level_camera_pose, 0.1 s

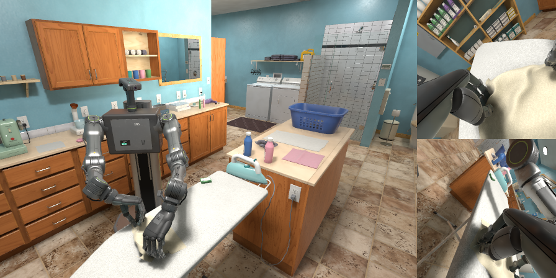R -331 710 784, 29 91 -29, 79 -5 61, 0, tips 18 45 149, 26 59 149, 5 59 150, -15 58 145, -33 60 130. L -203 713 635, 7 99 -9, 63 3 78, 7, tips 18 -47 146, 25 -81 149, 5 -63 148, -15 -68 145, -33 -70 130. Camera 1611, 0 36 93, 100 1 0
R417678446529591471579495561000t500500500i500500500m500500500r500500500l500500500 L449678409507599491563503578007t500500500i500500500m500500500r500500500l500500500

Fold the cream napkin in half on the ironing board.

Rt502521493i498490496m500495498r500501500l500501500 L450680409508599492563501578000t501491497i500508498m500502499
